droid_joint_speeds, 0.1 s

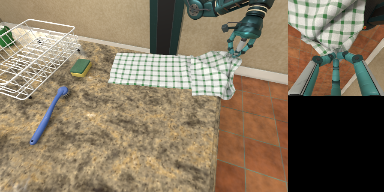R joints -66 38 88 -41 -108 -125, 337 419 77, 0 0 -100, -99 15 0, 2, tips 0 -7 153, 9 5 150, -9 5 152. Torso joints 712. Camera 988 247 498, -57 -24 -79, -34 94 -4

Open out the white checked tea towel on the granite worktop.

[-0.17, -0.09, -0.25, -0.02, 0.14, 0.37, 0.75, 0.000, 0.000, 0.000, 0.000, 0.000, 0.000, 0.000, 0.000, 0.000, 0.000]
